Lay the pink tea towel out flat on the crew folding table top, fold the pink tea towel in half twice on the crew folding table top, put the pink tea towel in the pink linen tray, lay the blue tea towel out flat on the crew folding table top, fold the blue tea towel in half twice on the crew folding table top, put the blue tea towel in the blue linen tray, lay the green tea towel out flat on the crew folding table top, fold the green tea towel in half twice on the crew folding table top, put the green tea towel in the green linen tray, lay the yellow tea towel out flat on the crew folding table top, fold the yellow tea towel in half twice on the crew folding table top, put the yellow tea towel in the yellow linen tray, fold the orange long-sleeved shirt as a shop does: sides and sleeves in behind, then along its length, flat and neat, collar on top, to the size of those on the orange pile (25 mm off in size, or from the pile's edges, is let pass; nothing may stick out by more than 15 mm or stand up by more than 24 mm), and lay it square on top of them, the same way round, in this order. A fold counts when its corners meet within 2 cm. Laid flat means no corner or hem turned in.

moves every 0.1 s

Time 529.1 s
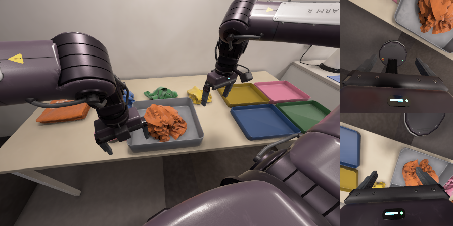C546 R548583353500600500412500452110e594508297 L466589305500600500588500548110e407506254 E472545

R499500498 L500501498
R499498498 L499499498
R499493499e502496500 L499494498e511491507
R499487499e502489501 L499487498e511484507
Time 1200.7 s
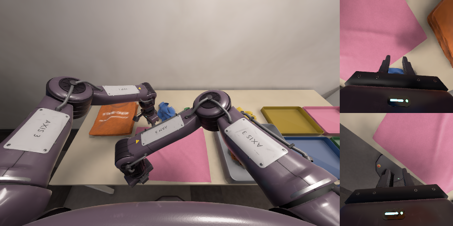C550 R467663287499600501573500568034e528562307 L469663364499600500432499573034e431555312 E500550

B513545499
B514547499
B513543499
B510533499
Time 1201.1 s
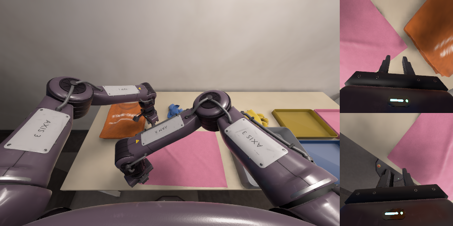C550 R469664286500600500573500568034e529562307 L471663363500600500432500573034e433555311 E500550

B506520499
hold
hold
hold
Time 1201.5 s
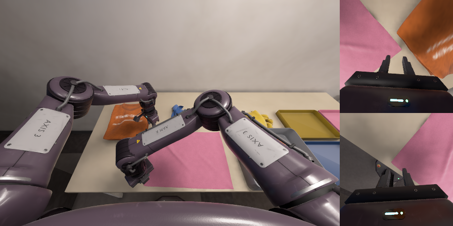C550 R469664286500600500573500568034e531562306 L471663363500600500432500573034e435555311 E500550

hold
hold
hold
hold
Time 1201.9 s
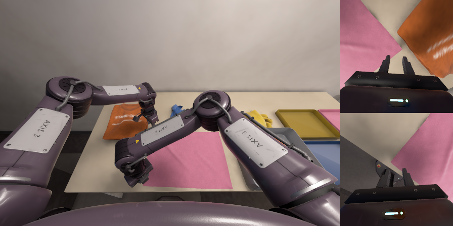C550 R468664286500600500573500568034e531562306 L471663363500600500432500573034e434555311 E500550

hold
hold
hold
R500504499 L500503499
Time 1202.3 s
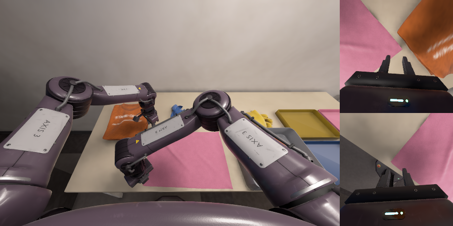C550 R468664286500600500573500568034e530562306 L470663363500600500432500573034e434555311 E500550

R499507498e502509499 L499507499
R498513498e503517498 L499512501
R499518497e500516497 L500517502
R499521497e498513496 L500521503
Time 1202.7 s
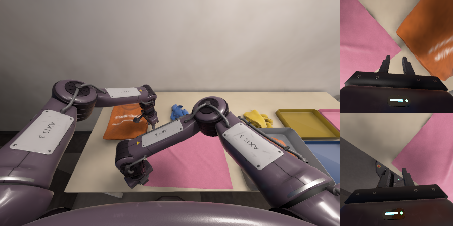C550 R467668286500600500573500568034e530568305 L470667364500600500432500573034e436558311 E500550

R498522497e499516494 L499523504
R498523497e501521493 L499524504e514523497
R499523496e503522493 L498524502e513524496
R498523497e503522492 L497524501
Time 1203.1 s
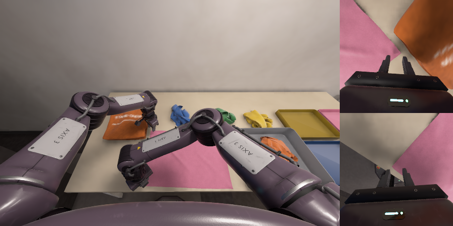C550 R466678285500600500573500568034e530577302 L469678366500600500432500573034e441568310 E500550

R498521498e503520491 L498521502
R499517498e503516493 L499518501
R499513498e502511495 L499514500
R500511499e502509496 L500511499
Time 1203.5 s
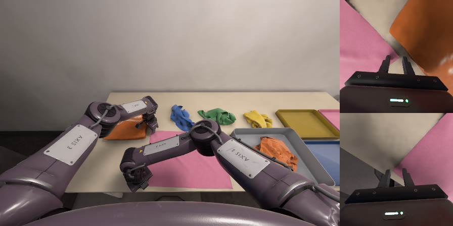C550 R465686284500600500573500568034e530585298 L468686367500600500432500573034e447575308 E500550

R501509500500500500500e503507497 L500508499
R501507499e504506498 L501505497
R501505499e504505499 L501505497
Re503503500 L500505498500499500500
